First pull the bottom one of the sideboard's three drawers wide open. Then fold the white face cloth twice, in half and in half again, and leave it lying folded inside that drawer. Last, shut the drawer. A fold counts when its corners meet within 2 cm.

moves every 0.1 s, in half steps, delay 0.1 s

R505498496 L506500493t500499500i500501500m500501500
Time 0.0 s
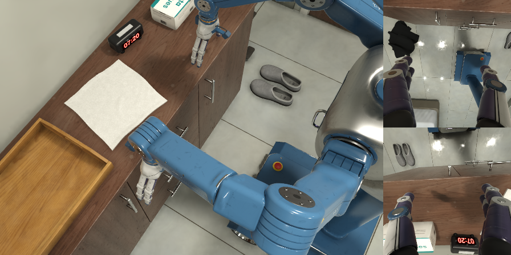C564 R508762456500600501445501416126t500425646i512574647m488574647e577663423 L473733329498600500555501584126t500575645i512426647m488426647e539650278

R518496497 L508514499501504497500t500488500i500512500m500512500
R548498503 L509542512504516499500i500512500m500512500
R573498511 L514570525506526498500t500489500i500511500m500511500
R587498516 L517590534510532498500t500493500i500511500m500511500
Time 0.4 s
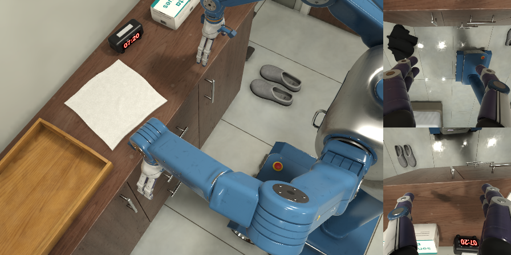C564 R515762457500600501446501416126t500425646i512574647m488574647e579660423 L474739332500600502561499579110t500564646i512437647m488437647e538651279

R592498516 L519600538515536499500t500494500i500511500m500511500
R592498516 L521606539517536500500t500495500i500511500m500511500
R591496515 L522610536518538502500t500494500i500511500m500511500
R587498516 L525610531517538506500t500493500i500511500m500511500
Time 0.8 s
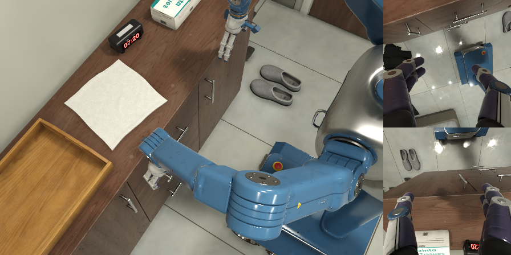C564 R534762462500600500446500416126t500425646i512574647m488574647e588650425 L477761342503599511580491559090t500557646i512450647m488450647e529655286

R576498514 L525604527516534509500t500492500i500511500m500511500
R562498511 L526596522516532509500t500491500i500512500m500512500
R540498504 L524578512512526510500t500491500i500512500m500512500
R517498500 L520560503511520511500t500491500i500512500m500512500
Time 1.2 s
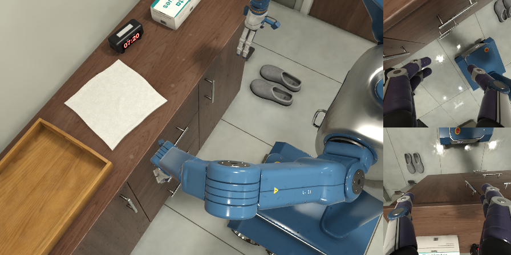C564 R549762465500600500446500416126t500425646i512574647m488574647e598643430 L481784350502598522593490536067t500547646i512463647m488463647e519662295

L516536498507514508500t500492500i500512500m500512500
L514512491t500489499i500506499m500506499
Lt500488499i500505499m500505499
L510494488t500488500i500502500m500502500
